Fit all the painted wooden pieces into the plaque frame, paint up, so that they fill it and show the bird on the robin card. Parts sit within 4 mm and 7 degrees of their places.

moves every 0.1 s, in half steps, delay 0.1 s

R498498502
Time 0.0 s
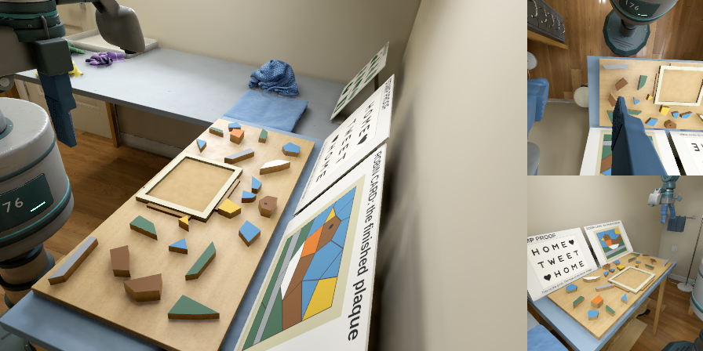C534 R436567356500600500556500583090e366458403

R497500507
R498506512500498500500
R496514527500494500500
R497524545500488500500
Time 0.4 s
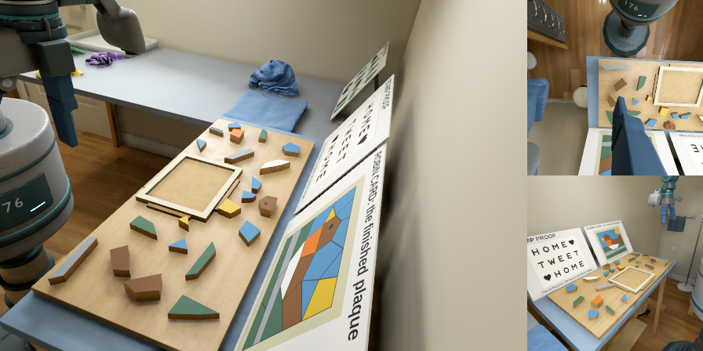C534 R436569358500600500554500584090e366458403

R495534559500486500500
R496542569500484498500
R497546573500484498500
R495548574500484500500
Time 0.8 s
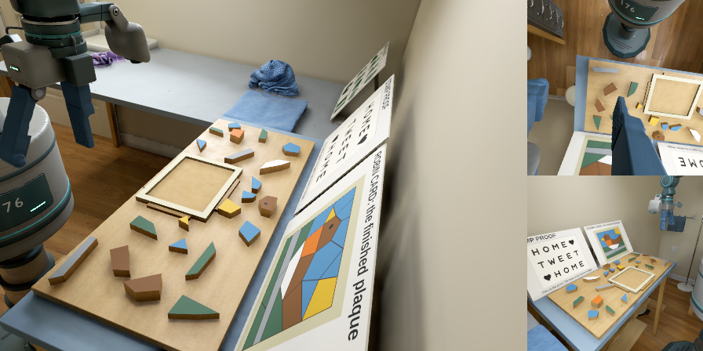C534 R435578372500600499544501590090e366458406

R493548574502484500500
R493548572502482500500
R494544568502484500500
R493542562502486500500
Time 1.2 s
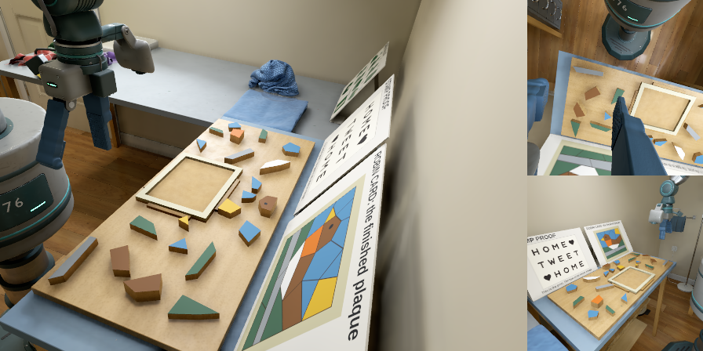C534 R434588387499600499533501594090e369458408

R493534548502488498500
R495522531502492498500
R496510517
hold
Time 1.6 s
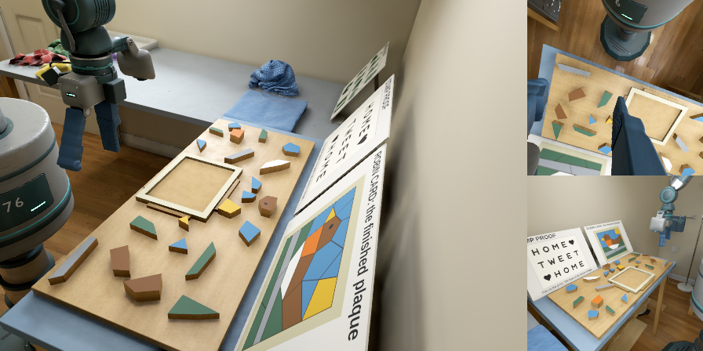C534 R434594394500600500527500596090e372459409

R498498500500500500500
hold
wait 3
R496498501
R496496501
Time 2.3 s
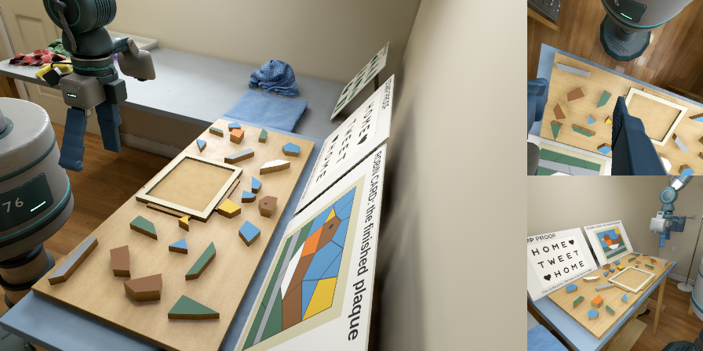C534 R434594394500600500527500596090e372459409

R496496501
hold
hold
hold
R501498506
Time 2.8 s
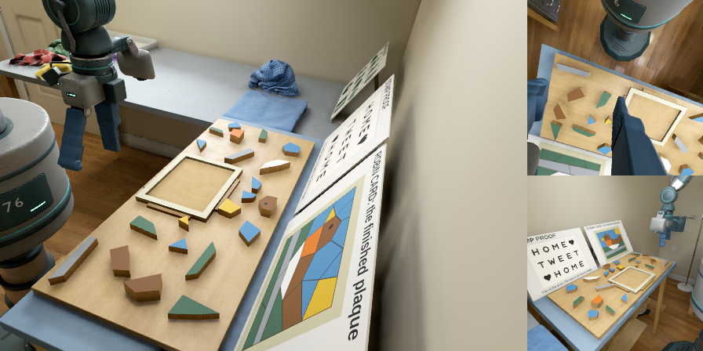C534 R433594394500600500527500596090e371459409

R504498514
R508498527500498500500
R514498538
R524502553500498500500
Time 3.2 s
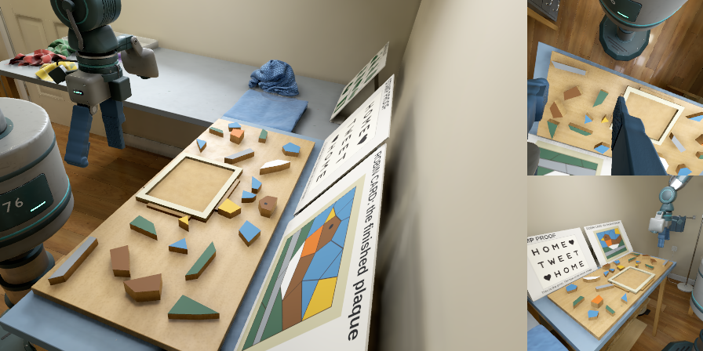C534 R436594399500600499527501596090e373459410

R532504564502496500500
R537504573502496500500
R538500579502496500500
R537502581502496500500
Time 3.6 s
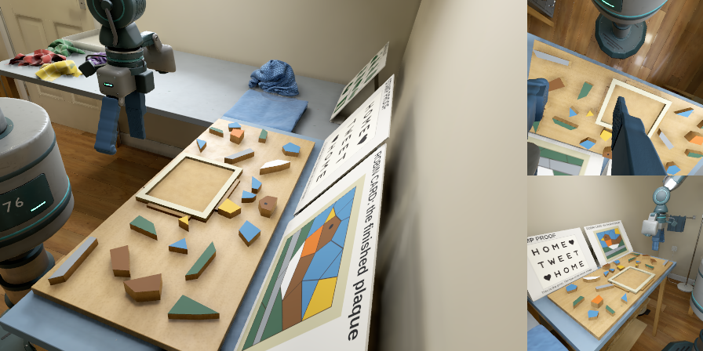C534 R444595414499600499524501597090e379461414

R534504580502496498500
R536504579502496498500
R536502579502494500500
R538504579502494500500
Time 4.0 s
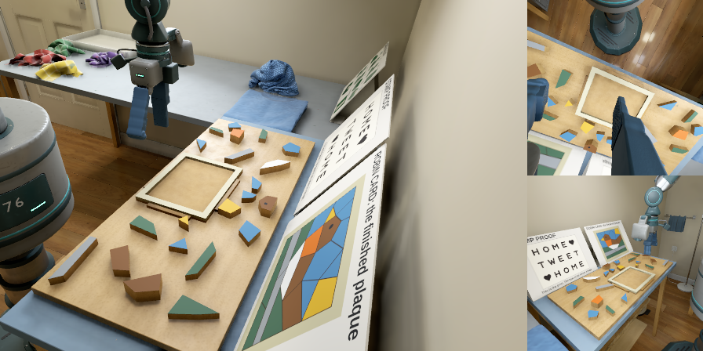C534 R451596431499600499521501598090e386464421

R541504581
R541504581502496500500
R540504579502496500500
R537504573502496498500
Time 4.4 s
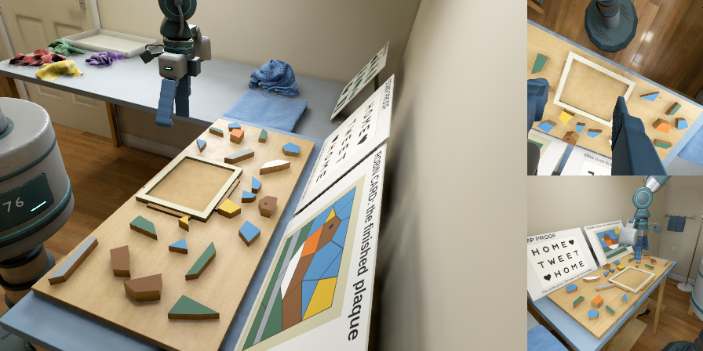C534 R461598448499600499518501598090e394468428

R532502566502496498500
R524502555
R518504542502498500500
R510500527
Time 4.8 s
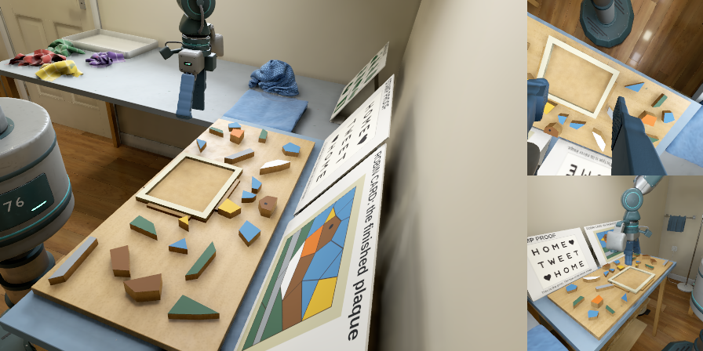C534 R467599460500600499516501599090e400472434

R502498516502498500500
hold
hold
hold
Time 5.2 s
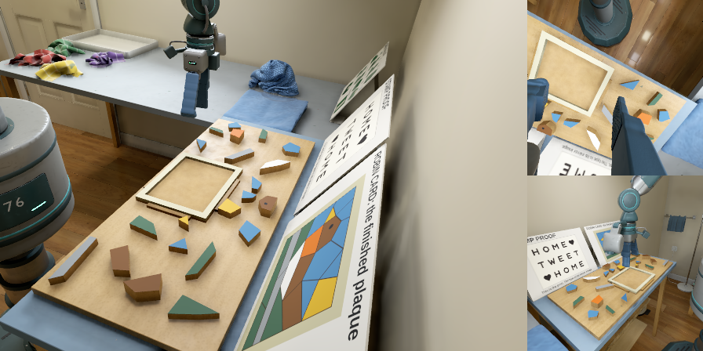C534 R467599462499600500515500599090e400473435

R498500502
R501504506500502500494
R502510516500504500500
R504518524500506498487
R505526536500508498500
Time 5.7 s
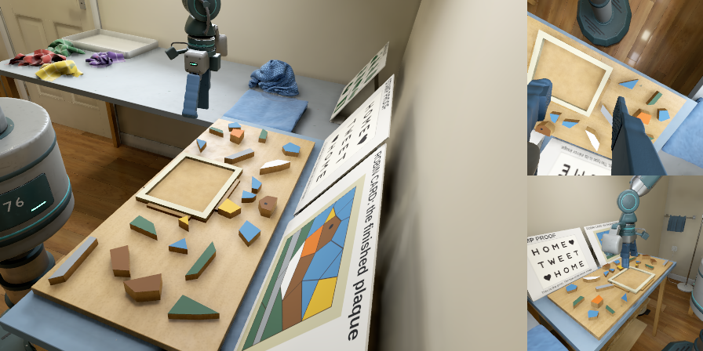C534 R468601464499600500517500599079e402474437

R507530544502510500492
R509534547502512500500
R511534545500512500492
R509534547500510498500
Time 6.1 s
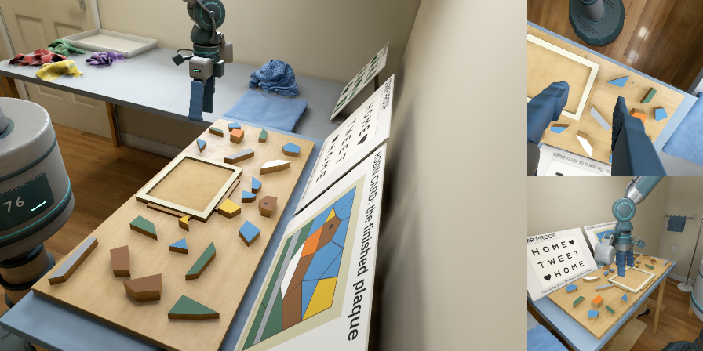C534 R470608473500600500525500597064e408480443

R507534547502512498492
R505534548502512500500
R507536547500512500493
R509538549500512500500
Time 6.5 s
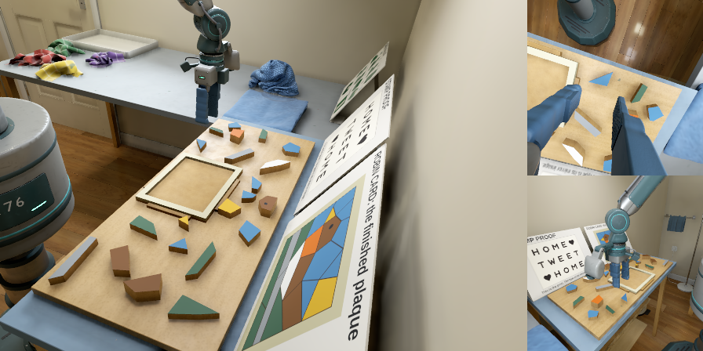C534 R472615482500600500532500595053e411485448

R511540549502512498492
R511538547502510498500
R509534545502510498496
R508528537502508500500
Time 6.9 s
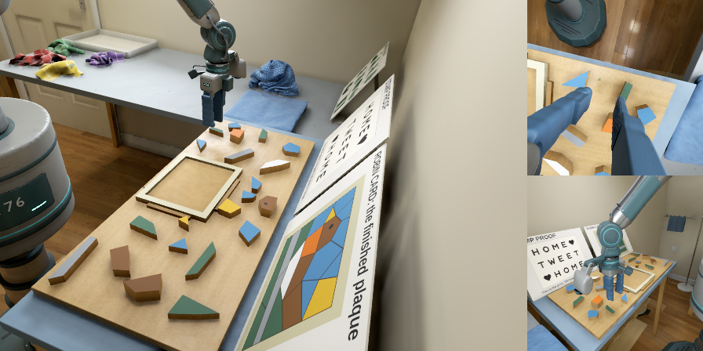C534 R475625493500600500541501591034e417496457

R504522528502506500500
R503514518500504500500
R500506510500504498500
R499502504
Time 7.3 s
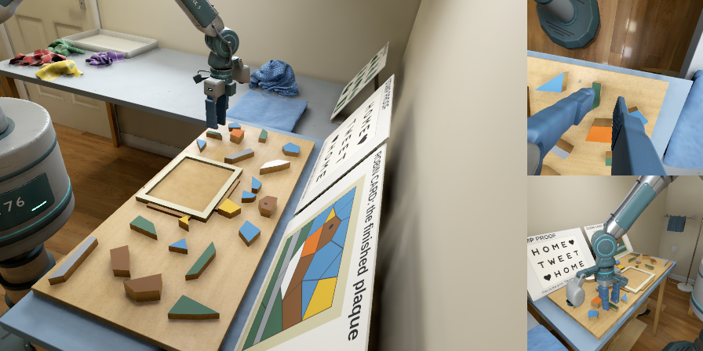C534 R477629499499600499545501589033e418500461

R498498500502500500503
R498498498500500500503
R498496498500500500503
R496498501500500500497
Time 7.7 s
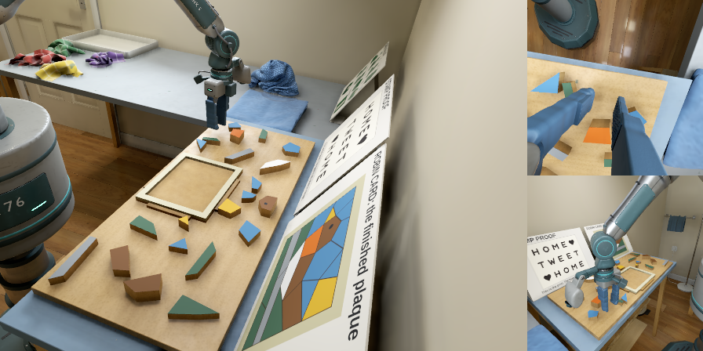C534 R477630499500600500545500589035e419500461

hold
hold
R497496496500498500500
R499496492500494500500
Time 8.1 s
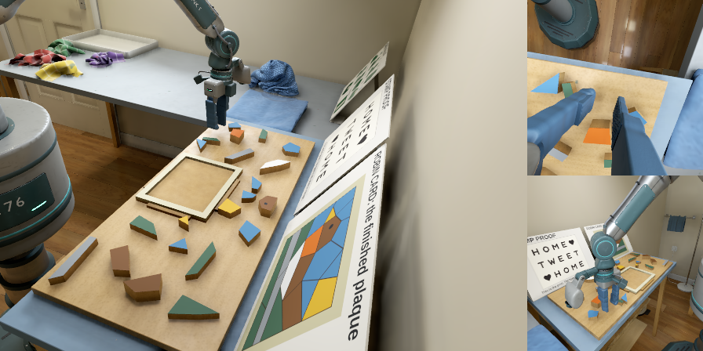C534 R477630499500600500545500589032e419500461

R496498484500490498500
R495500479500484498496
R494498475500480500500
R494496473500478500500
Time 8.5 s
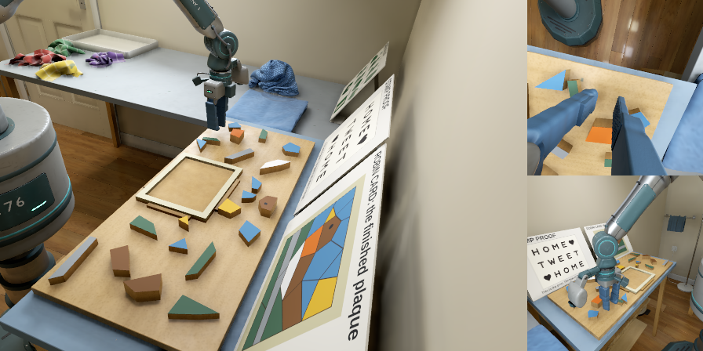C534 R477630496500600500537500593028e419499459

R494494471500478500500
R493494469500478500495
R496496470500478500500
R496498470500478500500
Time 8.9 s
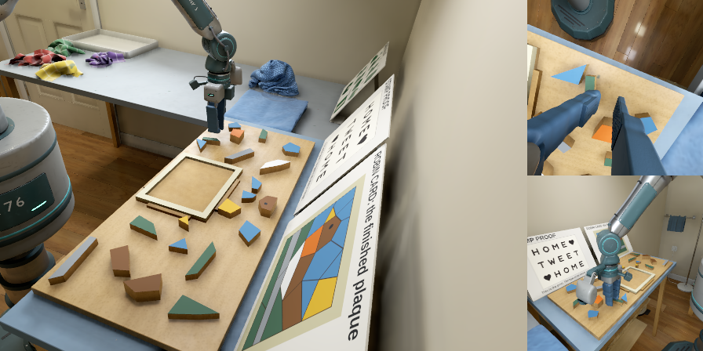C534 R476630490500600500521500598023e419496455

R494496473500480500500
R494496475500484500500
R495498482500488500500
R497500490500492500503
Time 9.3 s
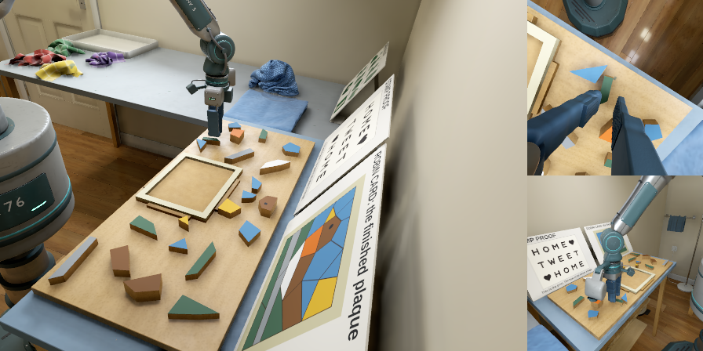C534 R475629484500600500508500600023e419495453

hold
hold
R498498498500500500495
hold
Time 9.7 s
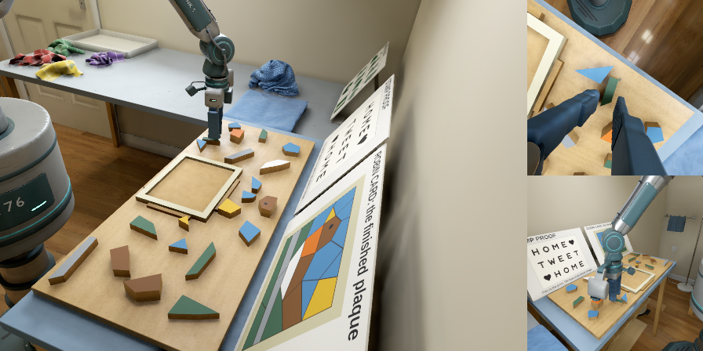C534 R475630484500600500505500600026e419495453

hold
R496496499500500500506
hold
hold
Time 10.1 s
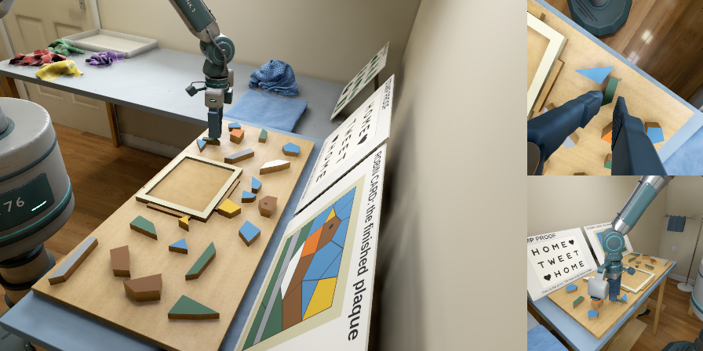C534 R475630483500600500505500600022e419495452

R498498500
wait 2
R498500498498502498504
R499504496498506498500
R499508496
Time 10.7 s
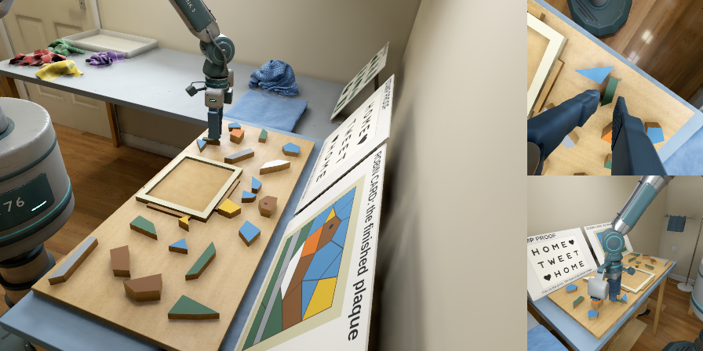C534 R475630483500600499506501600026e419495453

R501508494
R499508496500502500500
R498508498
R496510499
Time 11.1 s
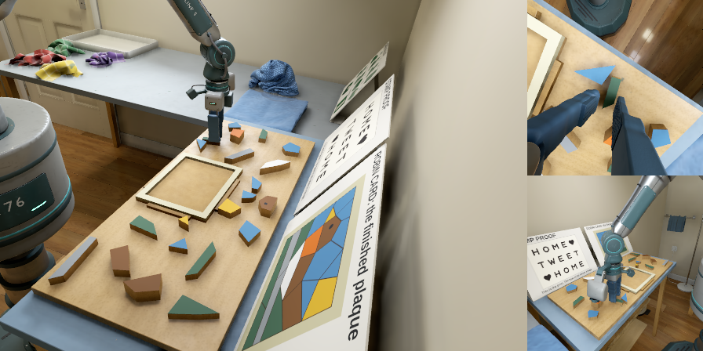C534 R476633483500600499509501600026e420497453

R496510499
R496510499
R496508499
R498504498
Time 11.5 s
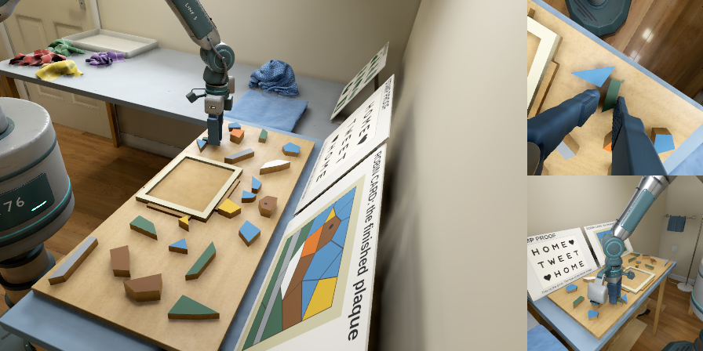C534 R475635482500600499509501600026e421498454

R500502498
R500500500
R498500500
hold
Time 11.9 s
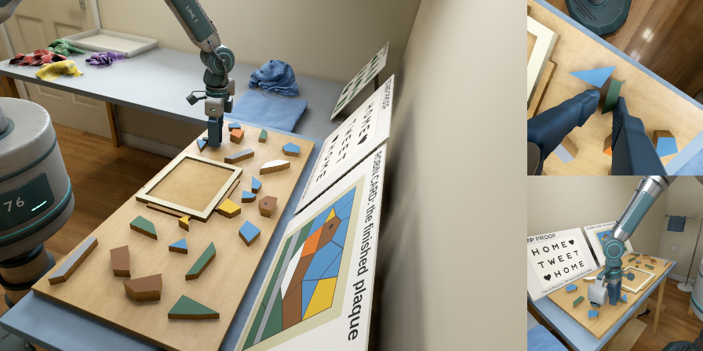C534 R476636482500600499509501600026e422499454

R496500501
hold
R498498500
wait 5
R496496501500500500486
hold
R498494498
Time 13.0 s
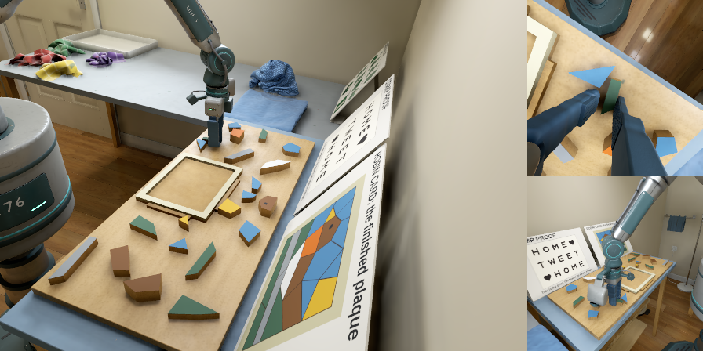C534 R476636483500600499509501600015e421499454

hold
R498496498
R498498500500500498496
hold
